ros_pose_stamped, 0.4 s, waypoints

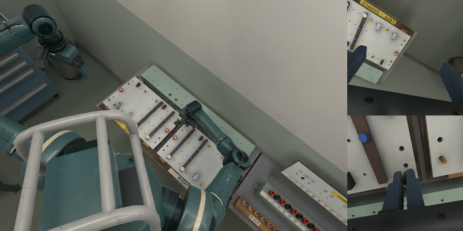R 486 -101 43, 1 0 -100, 32 95 1, 7. L 339 362 444, 0 0 -100, 0 100 0, 110. Base. Camera 67 -99 1047, 40 8 -91, 39 -92 9
right_pose: {position: {x: 0.4865, y: -0.1011, z: 0.0430}, orientation: {x: 0.163, y: 0.987, z: 0.002, w: 0.004}}
right_gripper: {position: 0.0065}
left_pose: {position: {x: 0.3391, y: 0.3617, z: 0.4444}, orientation: {x: 0.000, y: 1.000, z: 0.000, w: 0.000}}
left_gripper: {position: 0.1100}
base: {forward: 0.0000, left: 0.0000, turn_left: 0.000}

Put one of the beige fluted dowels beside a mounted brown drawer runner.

right_pose: {position: {x: 0.4846, y: -0.0993, z: 0.0178}, orientation: {x: 0.163, y: 0.987, z: 0.002, w: 0.004}}
right_gripper: {position: 0.0000}
left_pose: {position: {x: 0.3391, y: 0.3616, z: 0.4444}, orientation: {x: 0.000, y: 1.000, z: 0.000, w: 0.000}}
base: {forward: 0.0000, left: 0.0001, turn_left: 0.000}
